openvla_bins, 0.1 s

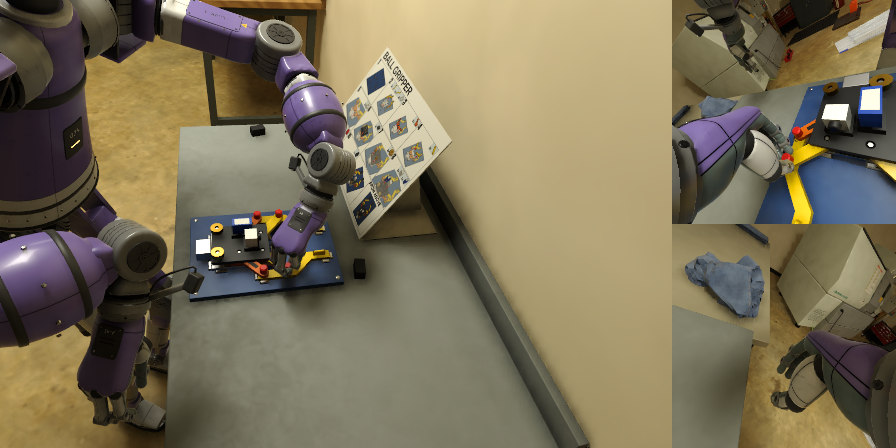R -289 244 634, -10 71 70, -20 67 -71, 28, tips 15 25 124, 24 68 125, 6 69 125, -10 40 66. L -95 80 891, -9 71 70, 54 -55 63, 6, tips 15 -36 124, 24 -58 125, 6 -57 125, -10 -43 56. Base. Camera 1575, 10 -71 -70

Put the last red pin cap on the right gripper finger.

128 128 128 128 128 128 75 128 128 128 128 128 128 128 128 128 128 128 128 128 128 128 128 128 128 0 128 128 128 128 128 128 128 128 128 128 128 128 128 128 128
